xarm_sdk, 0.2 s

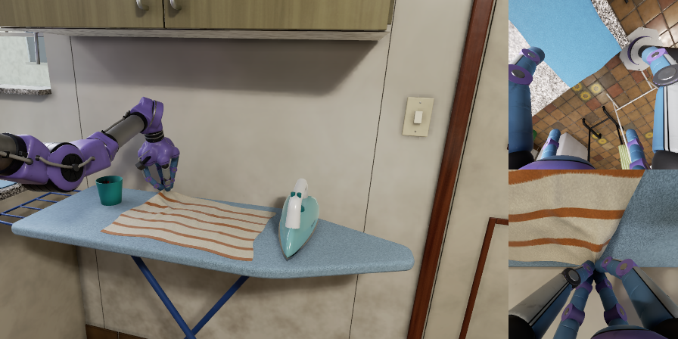R 824 -371 930, 28 -5 -96, 77 61 19, 0, tips 0 -10 183, 16 2 180, 2 10 183, -11 1 184. L 444 406 1199, 0 0 -100, 0 -100 0, 195, tips 0 110 179, 110 0 179, 0 -110 179, -110 0 179. Camera -268 -806 1345, 95 11 -30, 13 -99 3
right.set_servo_cartesian([823.8, -370.8, 930.0, 168.9, 12.1, 126.0])
right.set_gripper_position(1)
right.move_thumb(0.0, -9.8, 183.1)
right.move_index(15.9, 1.6, 180.4)
right.move_middle(1.6, 10.0, 183.3)
right.move_ring(-10.9, 0.8, 184.1)
left.set_servo_cartesian([444.0, 405.8, 1199.2, 180.0, 0.0, 0.0])
left.set_gripper_position(850)
left.move_thumb(0.0, 109.8, 178.8)
left.move_index(109.9, 0.0, 178.8)
left.move_middle(0.0, -109.9, 178.8)
left.move_ring(-109.9, 0.0, 178.8)

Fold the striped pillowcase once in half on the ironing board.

right.set_servo_cartesian([810.5, -370.3, 943.0, 168.2, 10.9, 120.3])
right.set_gripper_position(0)
right.move_thumb(0.0, 10.6, 169.0)
right.move_index(-12.2, -0.4, 164.9)
right.move_middle(0.1, -19.0, 165.8)
right.move_ring(21.3, -0.2, 166.0)
left.set_servo_cartesian([444.1, 405.5, 1199.2, 180.0, 0.0, 0.0])
